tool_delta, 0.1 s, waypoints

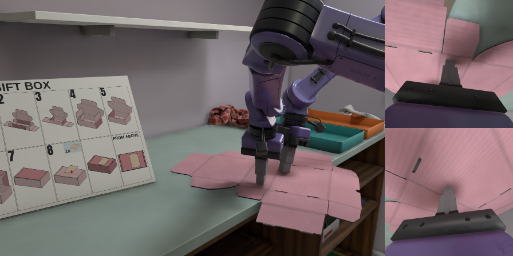R 270 348 985, -16 97 -18, 47 -8 -88, 0. L 185 342 888, 7 98 19, -92 -1 38, 0. Base. Camera 1166, 1 23 97, 100 -2 0

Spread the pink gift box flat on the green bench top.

R501500504500500500500 L501500504
